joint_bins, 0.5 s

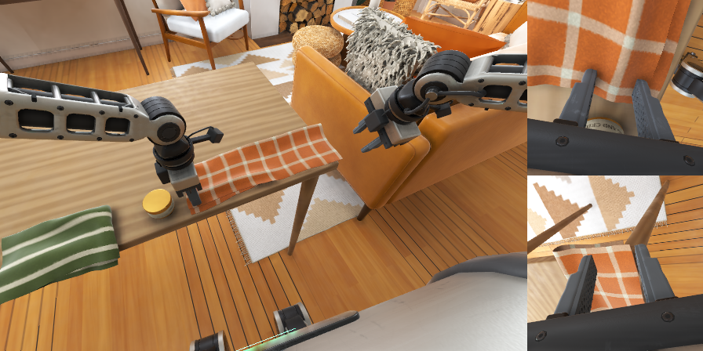R joints 104 83 -121 116 -107 54 -53, 424 -368 80, 37 5 -93, -93 -1 -37, 40. L joints 97 13 -124 90 98 -58 -11, 436 48 15, 0 0 -100, -99 -13 0, 37. Torso joints 378. Base. Head -17 53. Camera 111 -22 463, 58 -18 -80, -30 -95 0

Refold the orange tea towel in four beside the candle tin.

128 117 138 90 188 144 130 123 129 128 128 131 127 128 131 96 128 128 128 128 128 128
